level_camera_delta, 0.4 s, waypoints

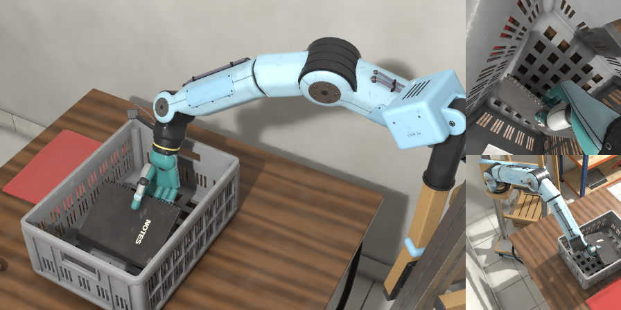R -192 1097 1031, -44 40 -80, 20 91 35, 7, tips 16 36 124, 22 59 126, 4 58 125, -12 56 121, -27 57 108. Camera 1935, 1 67 74, 100 -2 0

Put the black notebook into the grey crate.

R500536500500500500493t501534482i497476489m500492496r500497499l500501500
